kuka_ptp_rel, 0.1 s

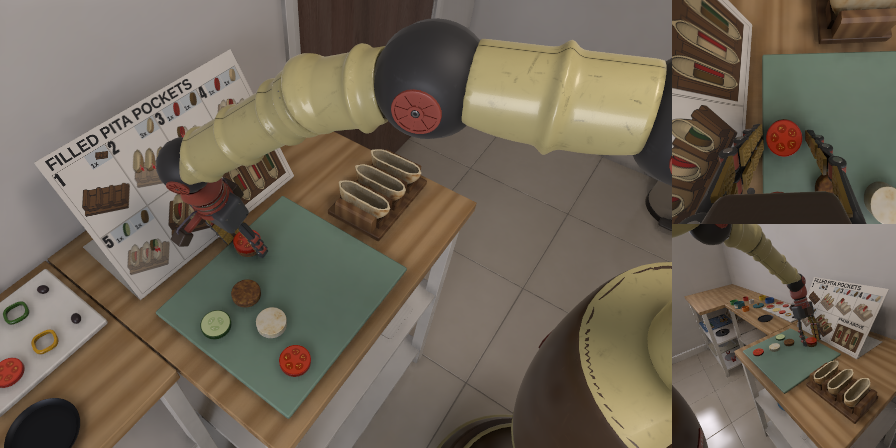R joints -31 51 34 46 -19 54 115, 696 311 836, 8 -26 -96, -95 -30 0, 68. Torso joints 294. Camera 107 532 1635, 50 -38 -78, -60 -80 0

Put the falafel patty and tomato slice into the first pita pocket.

GRIP(44.1)
